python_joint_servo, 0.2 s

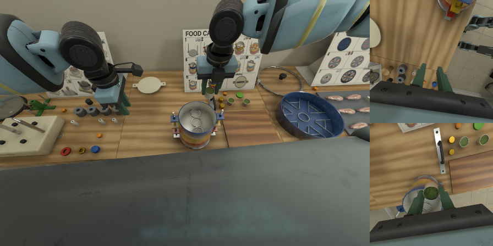R joints 131 32 -110 105 104 -77 71, 466 -131 221, 1 0 -100, -4 -100 0, 37. L joints 115 43 -92 115 93 -89 -18, 432 173 203, 0 -1 -100, -100 0 0, 27. Torso joints 455. Base. Head -6 60. Camera 150 -6 554, 49 -5 -87, -10 -99 0
right.servo_j([2.288, 0.551, -1.914, 1.839, 1.823, -1.352, 1.246])
right.gripper.move(0.037)
left.servo_j([2.008, 0.754, -1.610, 2.016, 1.630, -1.552, -0.312])
left.gripper.move(0.027)
torso.move(0.455)
base.move(0.000, 0.000, 0.000)
head.move(-0.101, 1.051)

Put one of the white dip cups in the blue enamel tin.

right.servo_j([2.274, 0.482, -1.894, 1.862, 1.821, -1.337, 1.338])
right.gripper.move(0.033)
left.servo_j([2.006, 0.754, -1.611, 2.015, 1.630, -1.551, -0.313])
head.move(-0.099, 1.050)
